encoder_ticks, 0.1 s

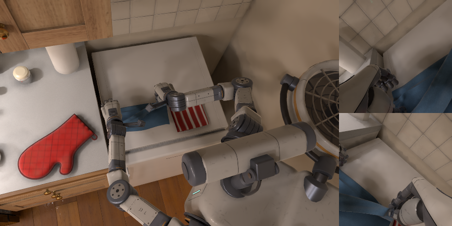R joints 12 57 -35 125 16 -92 87, 385 -277 91, 0 1 -100, 76 -65 0, 0, tips 14 37 125, 21 49 125, 4 50 125, -13 47 122, -28 49 109. L joints 58 -2 -92 49 46 -22 24, 526 -147 23, 15 -16 -98, -67 71 -22, 48, tips 15 -15 124, 21 -78 125, 4 -79 126, -13 -79 121, -28 -81 109. Torso joints 681. Camera 228 232 1252, 7 -38 -92, -86 -48 14
2190,2696,1645,3473,2228,1003,3039,0,14,37,125,21,49,125,4,50,125,-13,47,122,-28,49,109,2711,2028,1006,2608,2571,1802,2322,48,15,-15,124,21,-78,125,4,-79,126,-13,-79,121,-28,-81,109,681

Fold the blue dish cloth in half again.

2215,2697,1659,3439,2251,1020,3010,0,17,55,119,20,40,121,4,46,123,-13,48,122,-28,48,109,2708,2027,1005,2603,2570,1807,2320,49,16,-15,125,21,-78,125,4,-79,126,-13,-79,121,-27,-81,109,680
